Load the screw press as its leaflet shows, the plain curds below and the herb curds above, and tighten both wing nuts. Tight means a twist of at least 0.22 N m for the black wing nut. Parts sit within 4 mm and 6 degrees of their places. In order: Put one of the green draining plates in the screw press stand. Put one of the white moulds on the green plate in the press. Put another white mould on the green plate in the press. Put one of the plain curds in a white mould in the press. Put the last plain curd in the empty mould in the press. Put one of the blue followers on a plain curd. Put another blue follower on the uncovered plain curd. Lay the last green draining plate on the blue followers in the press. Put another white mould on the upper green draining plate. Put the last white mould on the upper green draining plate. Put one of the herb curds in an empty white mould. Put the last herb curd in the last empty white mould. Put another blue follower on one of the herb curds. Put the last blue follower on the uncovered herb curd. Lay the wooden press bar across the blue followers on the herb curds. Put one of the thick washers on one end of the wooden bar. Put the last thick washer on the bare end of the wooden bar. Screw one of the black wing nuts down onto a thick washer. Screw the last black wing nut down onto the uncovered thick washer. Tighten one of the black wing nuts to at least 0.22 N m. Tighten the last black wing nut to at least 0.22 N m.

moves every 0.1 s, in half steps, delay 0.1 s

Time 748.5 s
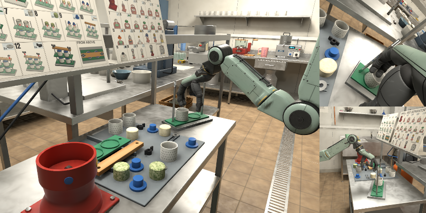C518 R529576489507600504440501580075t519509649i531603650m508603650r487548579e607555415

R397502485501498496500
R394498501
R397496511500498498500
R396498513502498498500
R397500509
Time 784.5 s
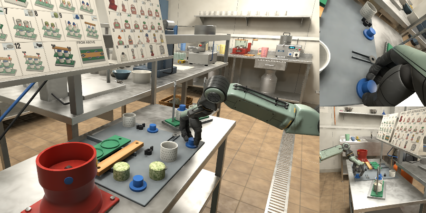C518 R533599457516598506452502588023t520534649i531576651m509578651r487548579e625556405

Rt500502499i499496499m500498499
Rt500506498i499495498m499496498r500500498
Rt501511497i499494498m499496498r500500496
hold
Rt501512497i499494498m500495498r500500496
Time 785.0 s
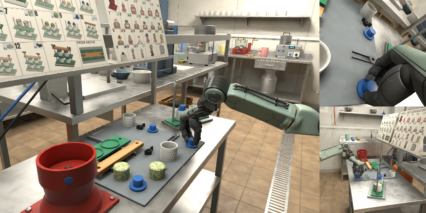C518 R533599457516599506452502588022t519535649i531575650m508576650r487548577e625556404

R500496500r500500497
R501480504i499493498r500500497
R504460515m500495499r500501497
R506450537500498500500
R508448562500496500500t502511497r500501497
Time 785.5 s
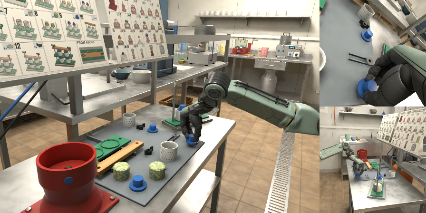C518 R534591462516599506452502588021t519535649i531575650m508576650r487549571e623556405

R510454577500496500500
R512460585500496498500r500501498
R516466590500496498500
R517472592502496500500r500502499
R518474590502494500500
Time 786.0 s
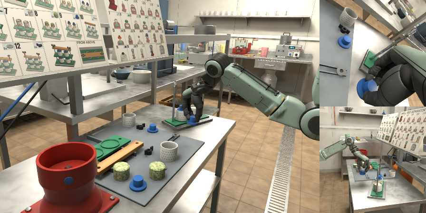C518 R537581483516599506448503586021t520535649i532575650m508576650r487550569e613556409

R516472588
R514468587502496500500
R514468589502494500500
R515478592
R515490592502496498500
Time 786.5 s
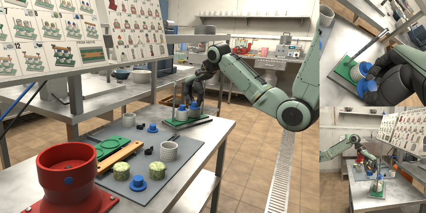C518 R542573511515599507444503583021t520535649i532575650m508576650r487552568e603554423

R516504588502496500500
R514518577502496500500
R510530552
R506532527
R502520511
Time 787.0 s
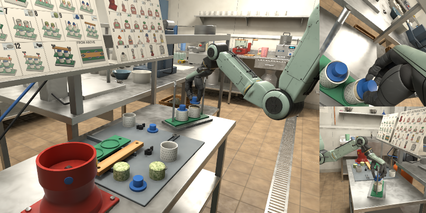C518 R545578529515599508441503581021t520535649i532575650m508576650r487552568e601551433

hold
hold
hold
hold
R500502500
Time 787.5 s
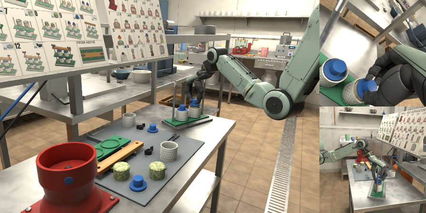C518 R545579529515598508441502581021t520535649i532575650m508576650r487552568e601552432

R500504500502500502500
R500506498
R500508498
R500510500
R500510500
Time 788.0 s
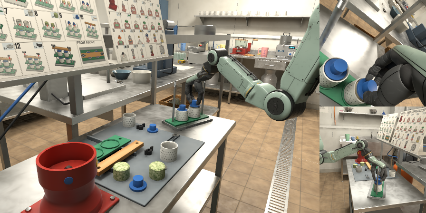C518 R545581529514599509441501581021t520535649i532575650m508576650r487552568e602552431

R500508500
R500508500
R500508500
R500508500
hold
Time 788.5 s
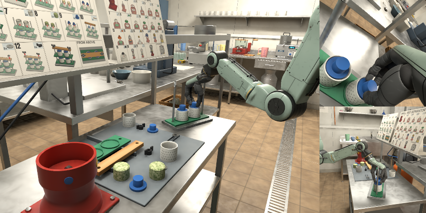C518 R545583529514599509441501581021t520535649i532575650m508576650r487552568e602552431

R500500500
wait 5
Rt502510498m500495498r500500499
Rt501505499i499497499m500498499
R500500500500498500500t499500500i500501500m500500501r500500501
Rt500499500m500501500r500500501
Ri500501500m500501500
Rt500499500i500501500
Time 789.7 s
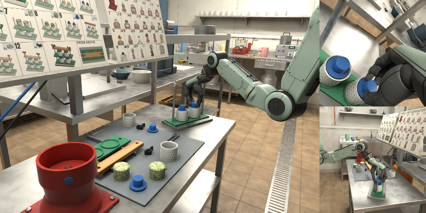C518 R545583529514599509441501581025t520533649i532576650m508577650r487552568e602552431

R500496498t500499500i500502500m500502500
R500476498t500495500i500505500m500506500r500499501
R499456494t500499500i500502500m500502500r500498503
R498450473498498502500t500497500i500504500m500503500r500498506
R496456449498496502500t500495500i499506500m500505500r500499507
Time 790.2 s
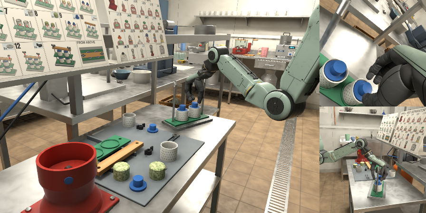C518 R545574525513599509440501580033t519529649i532581650m508582650r487549573e601552431

R494464426498494502500t500491500i499509500m500508500r500499506
R491470409498492502500t500489500i499510500m500510500r500499505
R484480402496492501500t500489500i500511500m500511500
R475486403496492501500t500489500i500511500m500511500
R463492407496492501500t500489500i500511500m500511500r500500501
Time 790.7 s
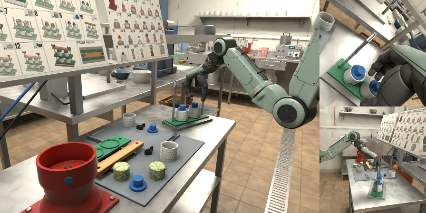C518 R541568502511599509435501576062t519515649i531596650m508597650r487548579e606555419

R452496411496492501500t500489500i500511500m500510500
R436500423496492501500t500489500i500511500m500511500
R424506433494492501500t500492500i500508500
R416510444494492501500t500496500
R409510451495492503500
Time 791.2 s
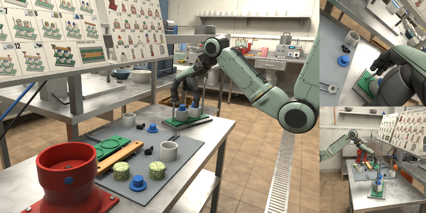C518 R520569480510599506429503570091t519500649i531611650m508611650r487548580e603555416

R408512453497492504500
R410514453497490504500
R412516453497490504500
R410518453497492504500
R413518451495492503500
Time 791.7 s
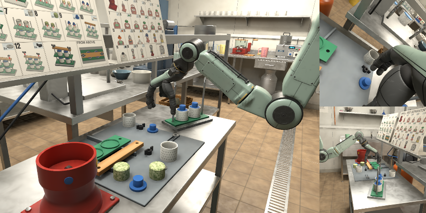C518 R494573467508600504423503564091t519500649i531611650m508611650r487548580e591552418

R415518450497492504500
R415520450497492504500
R415522448497492506500
R416522446497492506500
R416524446497492504500
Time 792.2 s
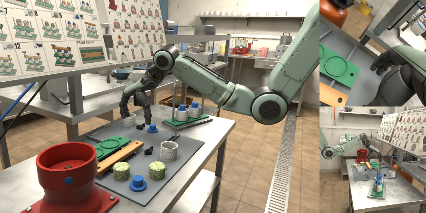C518 R471579452505600502419503558091t519500649i531611650m508611650r487548580e578548417

R417526448497492504500
R419528448497492504500
R425534449497492506500
R433540453497492506500
R453542466
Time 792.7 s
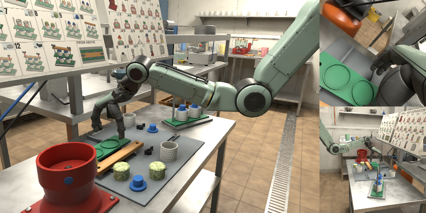C518 R450588438504600500415503552091t519500649i531611650m508611650r487548580e564541414

R473538481
R489524492
hold
hold
hold
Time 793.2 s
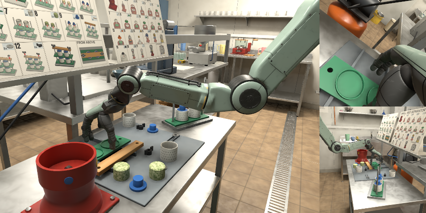C518 R448593436503600500415502552091t519500649i531611650m508611650r487548580e561540413

R502514500
R502526500
R500528502
R496522501
R498514500
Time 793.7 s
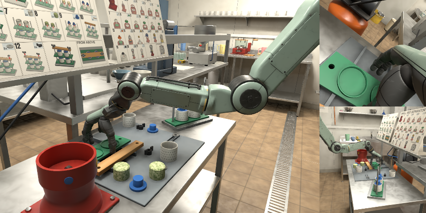C518 R447599436503600500415502552091t519500649i531611650m508611650r487548580e561540413

R502508500
hold
hold
Rm500499500
Rt500504500i500497500m500495500
Rt500507500i500493500m500492500
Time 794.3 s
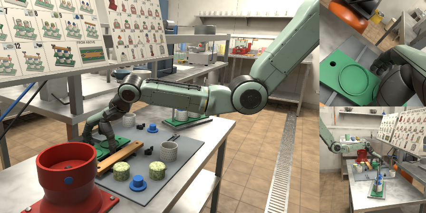C518 R448599436502600500415502552090t519501649i531611650m508609650r487548580e562540413

Rt500510500i500490500m500490500
Rt500497500i500490500m500489500
Ri500490500m500498500
Rt501506500i500501500m500499499
Rt501523499i500501499m500495498r500500497
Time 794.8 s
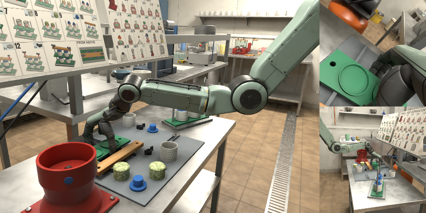C518 R448599436502600500415502552077t519504649i531601650m508601650r487548580e562540413

Rt502534497i499495499m499489497r500500496
Ri499488499m499486497
Rt501529497i499484499m499481497r500500497
Rr500500497
Rt500529497r500500497
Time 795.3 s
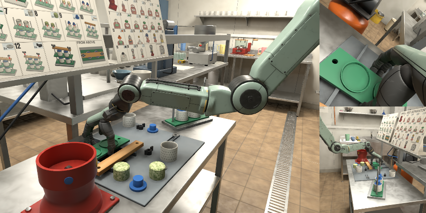C518 R448599436502600500415502552074t520509649i530602650m508601650r487548574e562540413

Rr500501497
Rr500501497
R500496500
R505478505m500483497r500501497
R514456510500502500500
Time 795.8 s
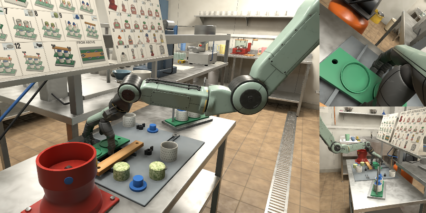C518 R449596437502600500415502552074t520509649i531602650m508601650r487550569e562540413

R535442524500504500500
R553438537500506500500r499502499
R566440545498508498500
R571442548498508498500
R575446551500508498500
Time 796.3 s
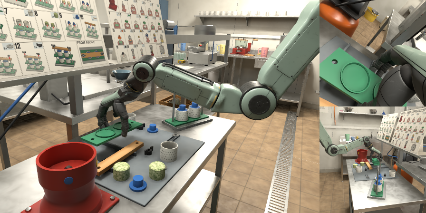C518 R465580448502600500418502558074t520509649i531602650m508601650r486552568e572546416

R577452549500510498500
R577456547500510498500
R579460549500508498500
R581464552500508498500
R581464552500508498500
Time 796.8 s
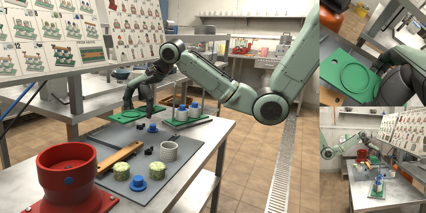C518 R485569460501600500423501564074t520509649i531602650m508601650r486552568e584550418

R581462552500508498500
R578460553500508498500
R574456555501508496500
R569450560501510496500
R565448561498510498500
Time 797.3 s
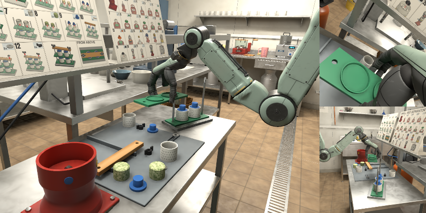C518 R508556477502600500429502570074t520509649i531602650m508601650r486552568e591552422

R560446565498508498500t499530497
R555446570500508498500
R551450575500510498500
R548458581500510498500
R549470585502508498500
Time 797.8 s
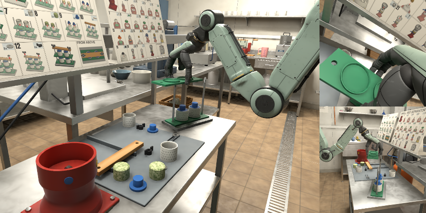C518 R523543497502600499435502576074t518508649i531601650m508601650r486552568e588548434

R549482587502508500500
R548490589500508500500t502530497
R545500586500508498500
R542510580502508498500
R531520558502506500500
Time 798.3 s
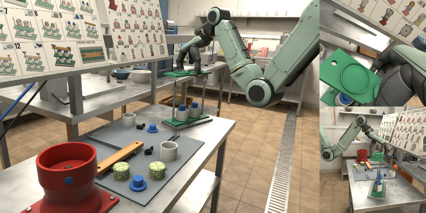C518 R535543520503600499441503580074t518508649i531601650m508601650r486552568e590545446

R519526535
R510516516
hold
R498500498t503530497
hold
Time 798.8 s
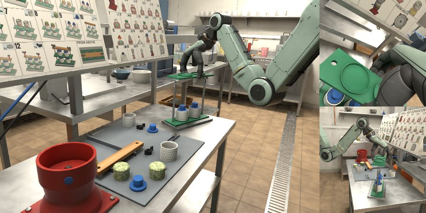C518 R537546523502600499441502581074t518508649i531601650m508601650r486552568e592545446

hold
R500498500
hold
R500502500502500500500
R500504498
R500506498
